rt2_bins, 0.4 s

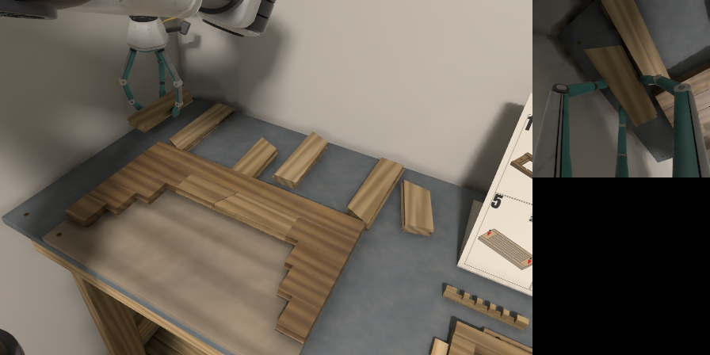R 649 -5 70, 1 0 -100, -100 -7 -1, 64, tips 0 -33 199, 40 23 201, -30 20 199. Base. Camera -146 -335 563, 76 7 -65, 12 -99 3

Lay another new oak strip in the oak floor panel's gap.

0 67 98 129 127 128 40 184 128 128 128 128 128 128 128 128 128 128 128 128
